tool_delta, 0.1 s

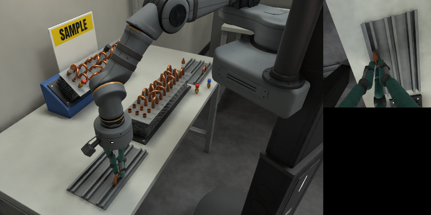R -130 632 524, 0 100 0, -100 0 -4, 12. Base. Camera 678, 0 60 80, 100 0 0

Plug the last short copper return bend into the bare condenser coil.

R499500472500500497488 B500500500
